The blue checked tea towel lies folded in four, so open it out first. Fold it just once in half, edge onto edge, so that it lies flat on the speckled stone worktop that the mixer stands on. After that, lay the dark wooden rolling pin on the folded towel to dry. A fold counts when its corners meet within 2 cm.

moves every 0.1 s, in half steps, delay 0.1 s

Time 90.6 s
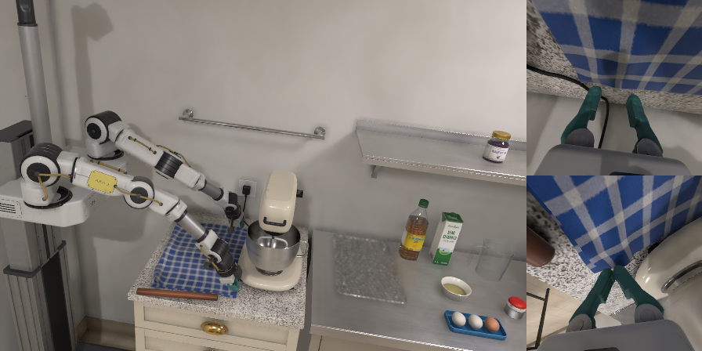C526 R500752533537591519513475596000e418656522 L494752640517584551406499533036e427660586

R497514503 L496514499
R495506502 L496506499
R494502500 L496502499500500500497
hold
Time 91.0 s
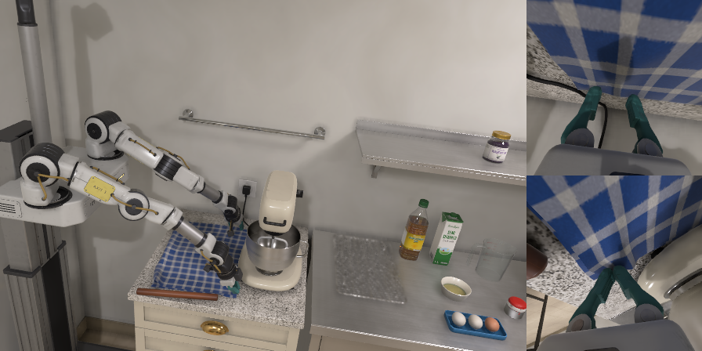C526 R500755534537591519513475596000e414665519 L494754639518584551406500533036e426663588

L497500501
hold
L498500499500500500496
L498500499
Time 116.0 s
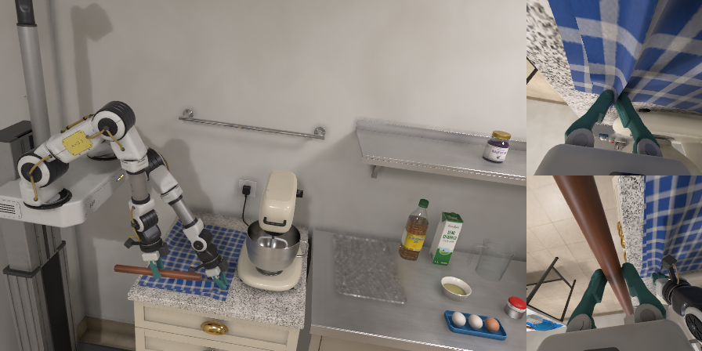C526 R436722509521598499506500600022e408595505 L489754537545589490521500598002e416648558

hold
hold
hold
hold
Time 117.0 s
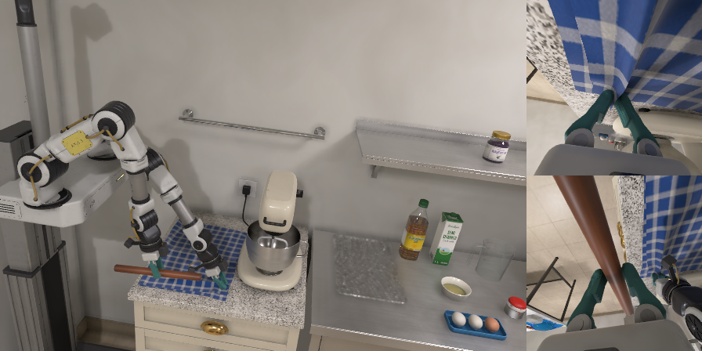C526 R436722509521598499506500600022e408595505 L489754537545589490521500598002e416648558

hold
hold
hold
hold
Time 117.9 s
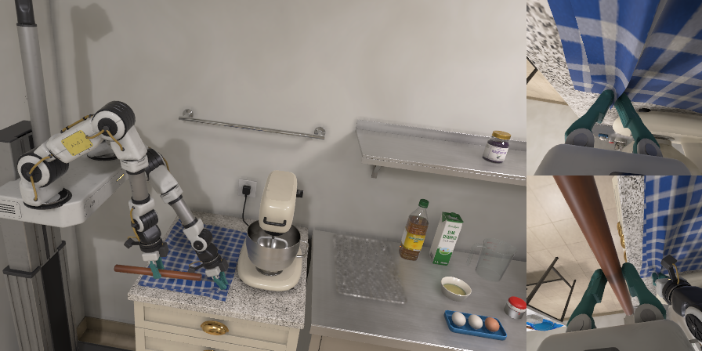C526 R436722509521598499506500600022e408595505 L489754537545589490521500598002e416648558

hold
hold
hold
hold
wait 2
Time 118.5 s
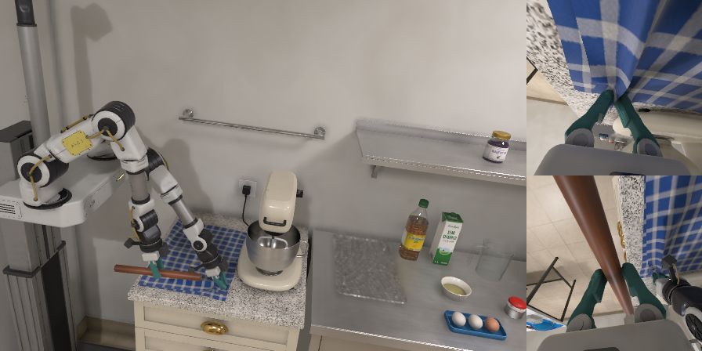C526 R436722509521598499506500600022e408595505 L489754537545589490521500598002e416648558

hold
hold
hold
hold
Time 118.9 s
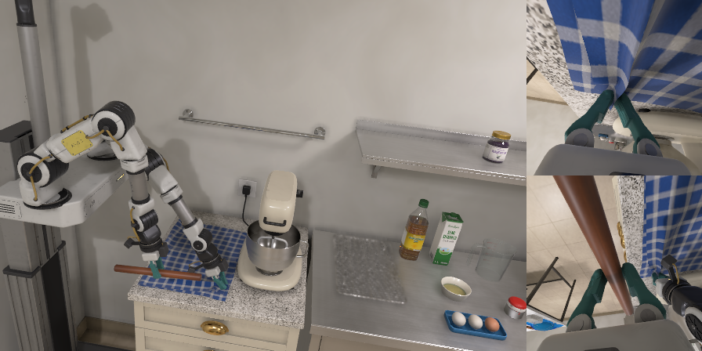C526 R436722509521598499506500600022e408595505 L489754537545589490521500598002e416648558

hold
hold
hold
hold
hold
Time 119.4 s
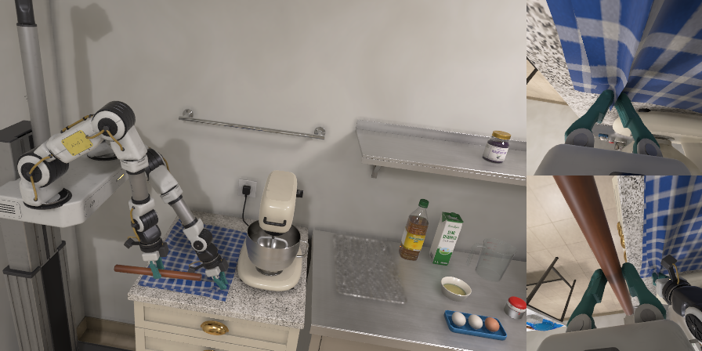C526 R436722509521598499506500600022e408595505 L489754537545589490521500598002e416648558

hold
hold
hold
hold
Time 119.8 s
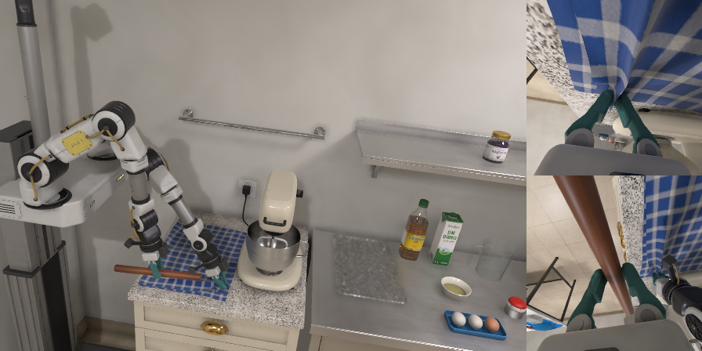C526 R436722509521598499506500600022e408595505 L489754537545589490521500598002e416648558

hold
L497502501
L497506501
hold
L497504501500500500510
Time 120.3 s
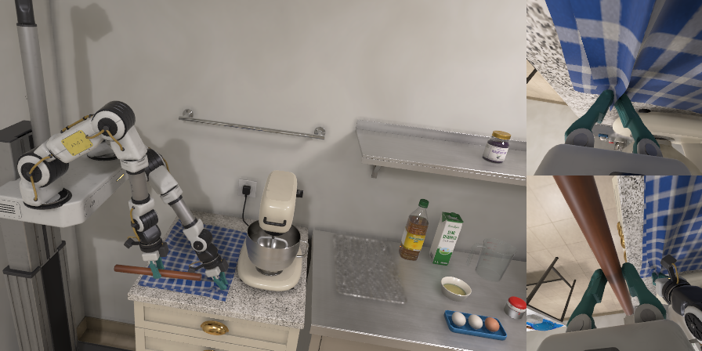C526 R436722509521598499506500600022e408595505 L489754537546588490521500598002e416649558

L497504501500500500507
hold
hold
L497500501500500500505
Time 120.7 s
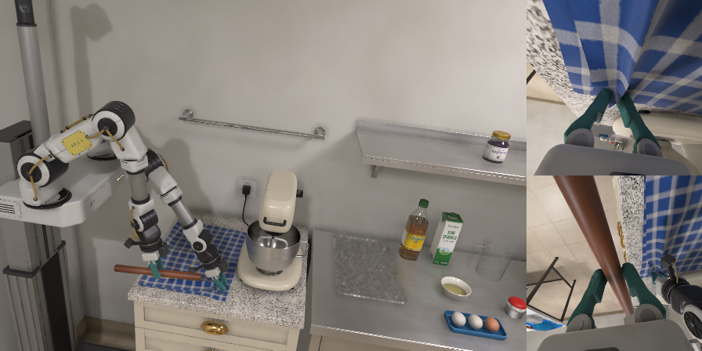C526 R436722509521598499506500600022e408595505 L489755537546588490521500598011e416650558

L498500499
L498500495500500500513
L496500492
L495498490500500500521
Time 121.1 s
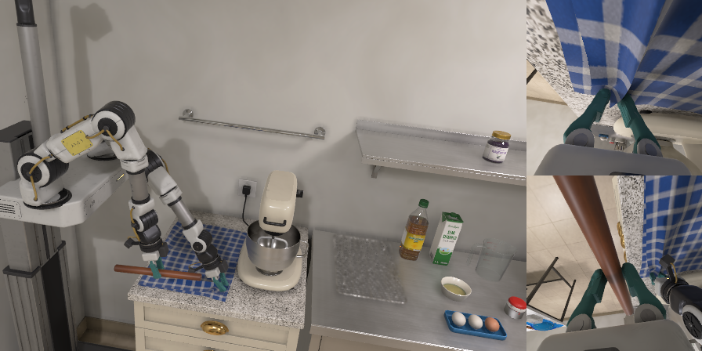C526 R436722509521598499506500600022e408595505 L489755536546588490522500598015e416650558

L494500492
L494500492
L494500492
L495500490
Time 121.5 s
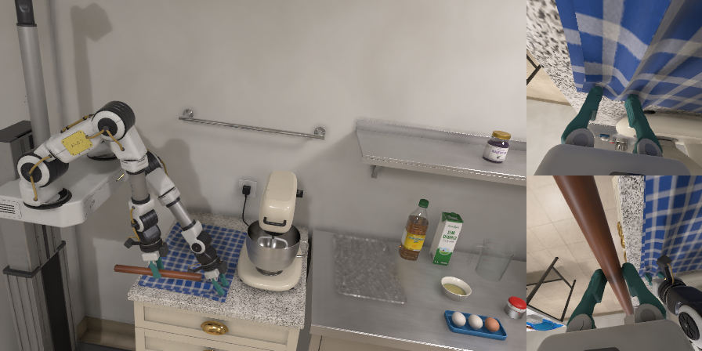C526 R436722509521598499506500600022e408595505 L488754534546588490522500598033e415650556

hold
hold
hold
L499498502
L499480502
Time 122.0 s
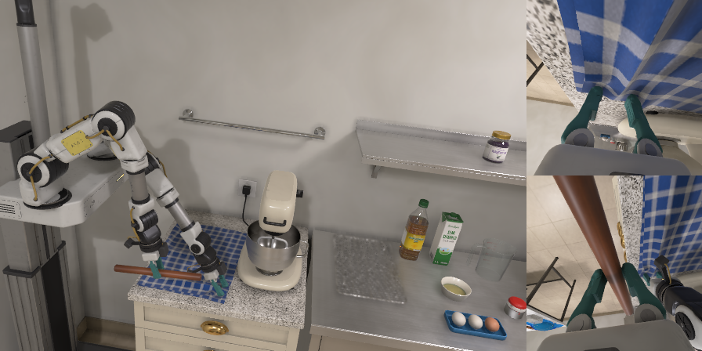C526 R436722509521598499506500600022e408595505 L488754533546588490522500598033e414651556

L497456503500498500507
L484430509501498503500
L469420517502500507510
L461428520501500509500
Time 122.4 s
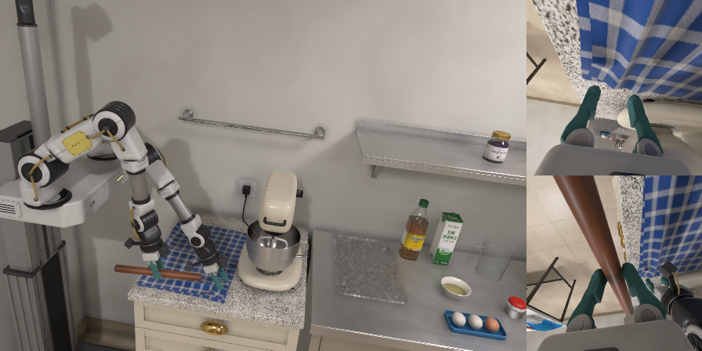C526 R436722509521598499506500600022e408595505 L487746534545589491521500598043e414642554

L462448523
L475474517501500504500
hold
hold
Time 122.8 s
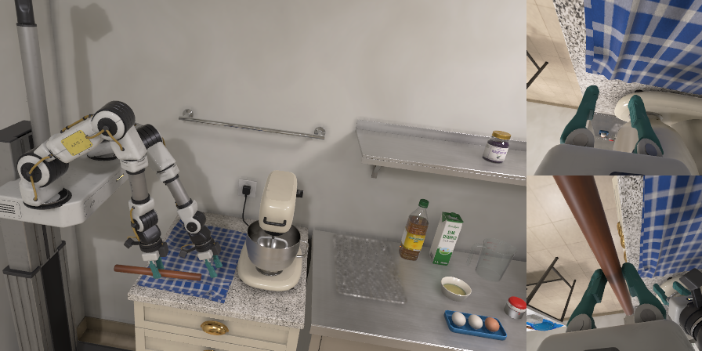C526 R436722509521598499506500600022e408595505 L481737537541591491521500598043e415626555

hold
L497496501
L503502499501500498500
L513514494
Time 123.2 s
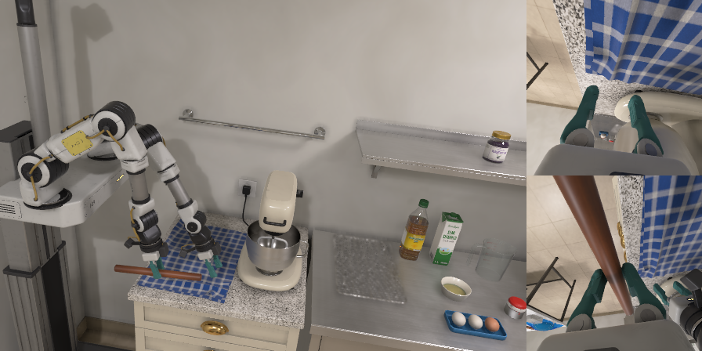C526 R436722509521598499506500600022e408595505 L481737537541591491521500598043e415626555

L523530489499500496500
L530546487498500493500
L527554490498500493503
L515554493498500495500
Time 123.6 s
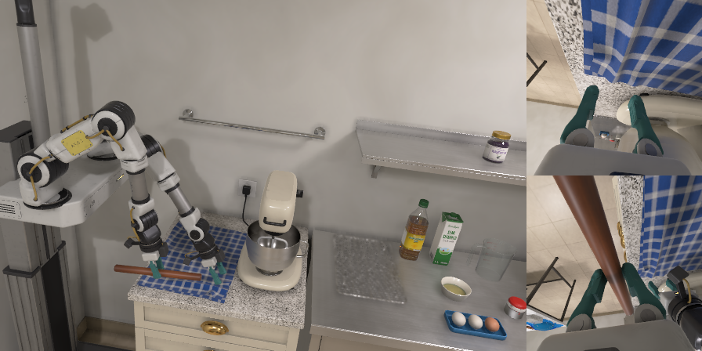C526 R436722509521598499506500600022e408595505 L486744534544590491521500598043e415635554

L505544498498500495500
L502534501
L499524502
L497516501
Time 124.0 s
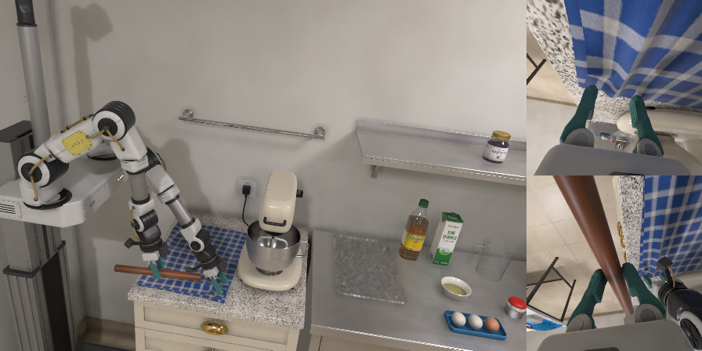C526 R436722509521598499506500600022e408595505 L488753534546588490521500598046e414647555

L497510503e494518500
hold
L497500501500500500504
hold
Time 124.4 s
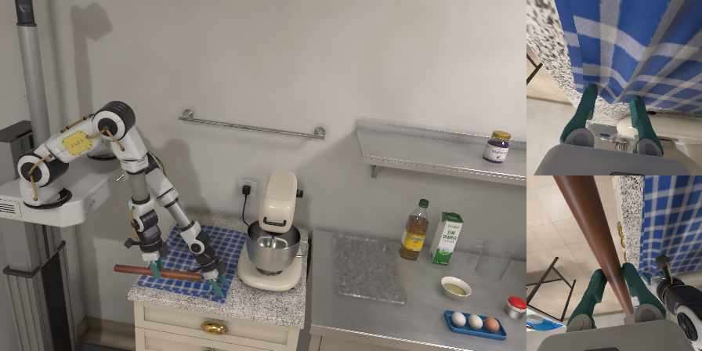C526 R436722509521598499506500600022e408595505 L488754534546588490521500598049e414650555

L499500502500498500505
L500500500500492500500
L501498498500486500505
L501498496500484500500
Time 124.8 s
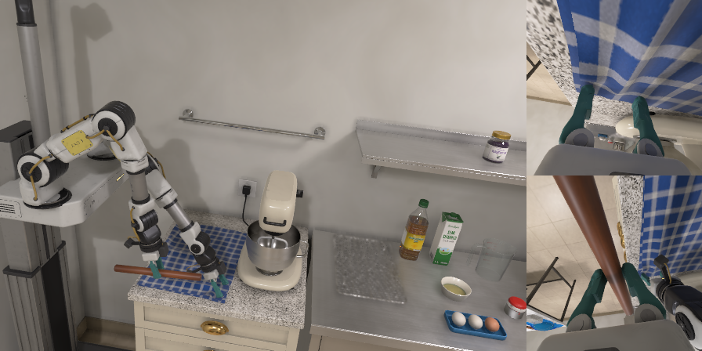C526 R436722509521598499506500600022e408595505 L488755533546588492518500598058e413651555

L502498494501484498500
L502498494501484498500
L501498496500488500500
L500498500500494500500
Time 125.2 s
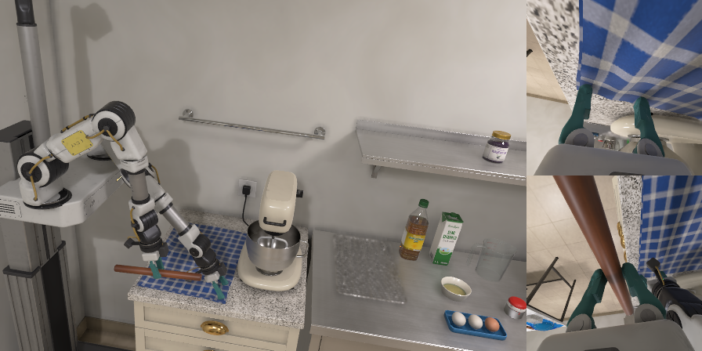C526 R436722509521598499506500600022e408595505 L489755532547588497507500600060e409656553

L499486502
L499468502
L492442506499504502494
L478424514500514506500
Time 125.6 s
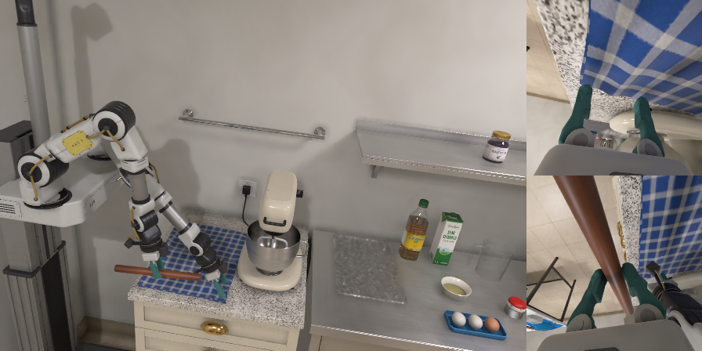C526 R436722509521598499506500600022e408595505 L489751532547588497506500600060e408654552

L466422518502522507491
L461438520502520507500
L469460517500514506500
L482480511
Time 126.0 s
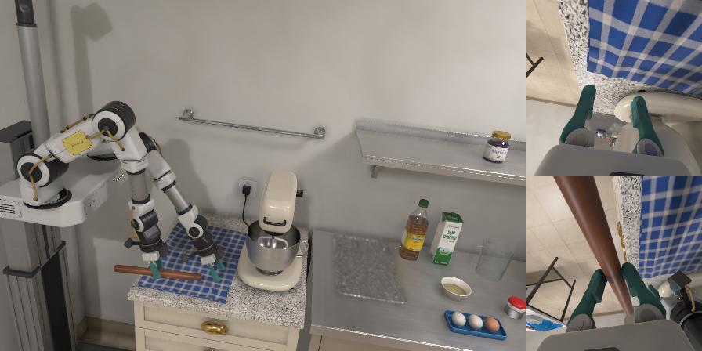C526 R436722509521598499506500600022e408595505 L483738535543590493518500598051e412632551

hold
L497498501502500501500
L499498502
hold
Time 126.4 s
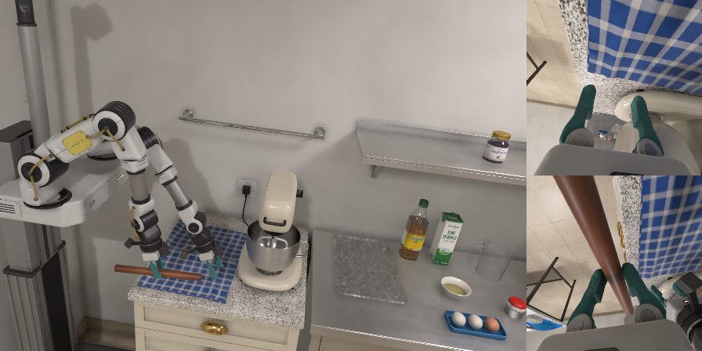C526 R436722509521598499506500600022e408595505 L482737535541591492519500598051e413628553

L498498506
R498498506 L495494526
R499498510 L494488553499500502500
R500500517500502500500 L493482587501502504500
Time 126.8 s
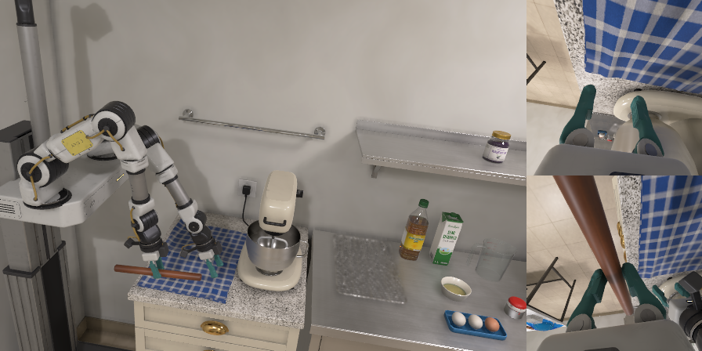C526 R436722509521598499506500600022e408595505 L482736538541591492519499598051e414627554

R504502527 L494480610
R505504534 L494480623501502504500
R506506538 L495482625501502504500
R507508541498502499500 L497486624501502504500
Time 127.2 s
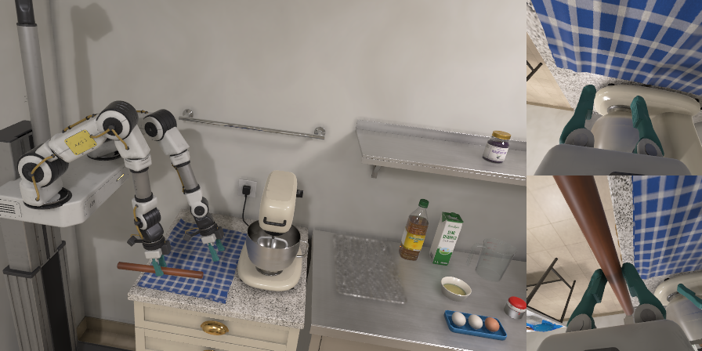C526 R438723514521598499507500600022e409595509 L481733559539592492520500598051e423617570

R508510543 L499492625501502504500
R511510548500502500500 L502496623501502504500
R513512553500504500500 L504498624501502504503
R516516563 L504498622
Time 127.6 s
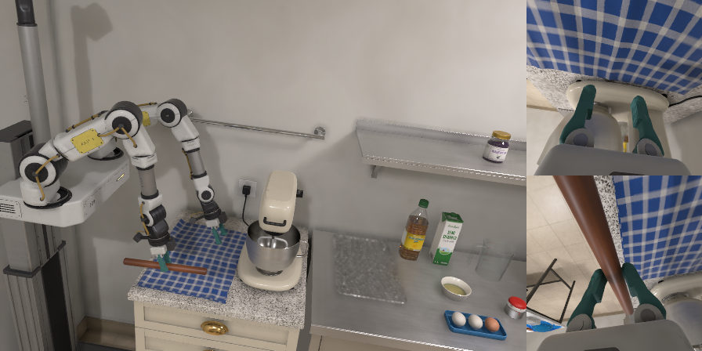C526 R440725523521598498508500600022e411598519 L481732582536593492522500598051e429612592

R519520568500504500500 L506500623499502502504
R523524574500504500500 L506500623499502502500
R526526579 L507502621501504503500
R529530588501502498500 L509502622
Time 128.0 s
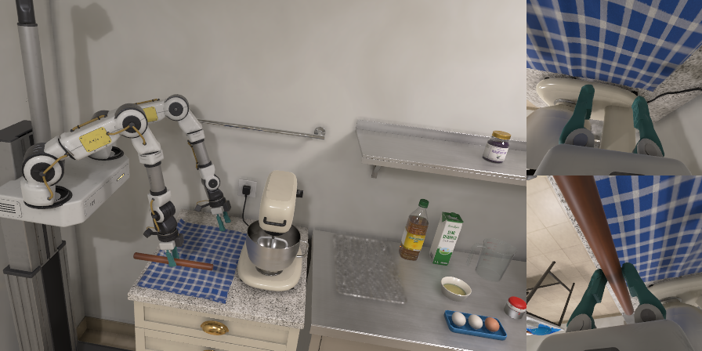C526 R445730536520598497511500599022e410603534 L483732606535593492523500597055e429613613

R532532591501504498500e456566614 L509504620
R534536597501504498500e449582610 L508504619499502502500
R536536599501504498500 L509504615501502503503
R529532586 L507504597502502501500
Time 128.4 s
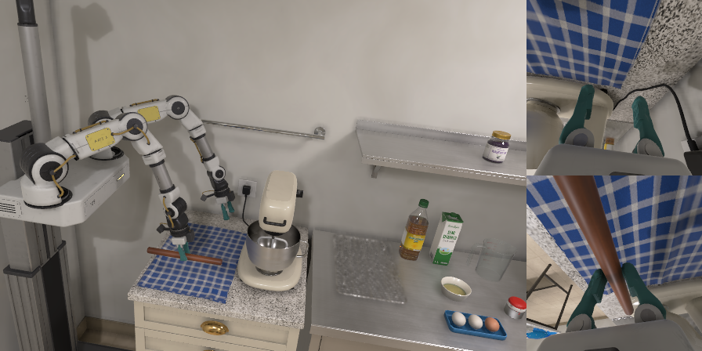C526 R452737555520598497514500599022e403616556 L485733630533594491525500597055e425618629

R522522565 L506504570e490528530
R512512534 L502502537500502500500e495518513
hold
hold
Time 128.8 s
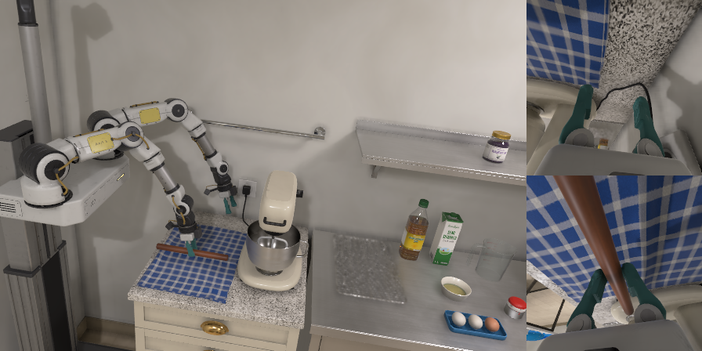C526 R456741567520598497515500599022e397628565 L487734643533594491527500596058e422623636

hold
hold
R498498499
hold
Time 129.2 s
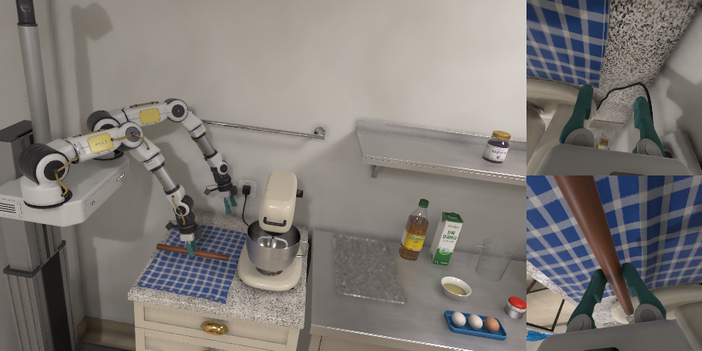C526 R456741567521598497515500599022e397628565 L487734643533594491527500596058e423623636

hold
hold
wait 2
R498496495 L498496495
hold
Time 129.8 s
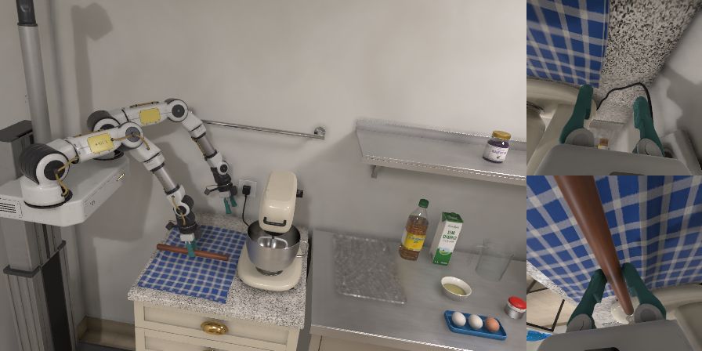C526 R456741567521598497515500599022e397628565 L487734643533594491527500596058e423623636

L498496495
R497498497
hold
hold
R499510502
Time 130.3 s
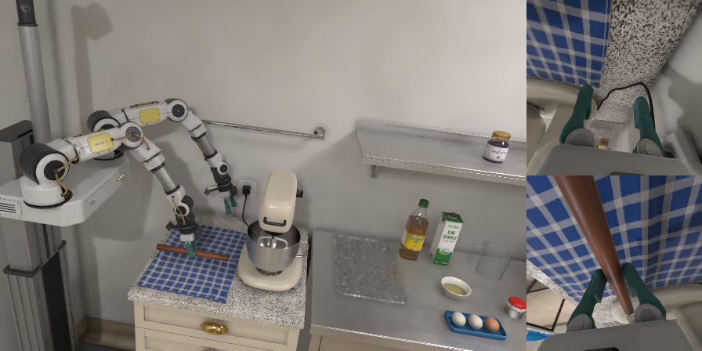C526 R456741566521598497515500599022e397628564 L487734642533594491527500596058e423623635

R502522505
R504538508
R504546508
R501544504500500500500
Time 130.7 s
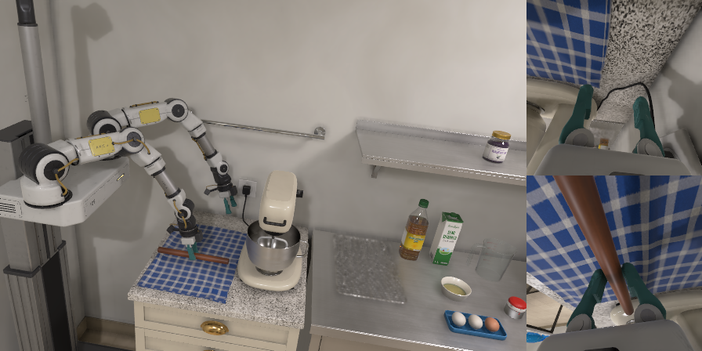C526 R457747567520598497515500599022e397633565 L487734642533594491527500596058e423623635

R500530500
R499518497
R497512497
hold
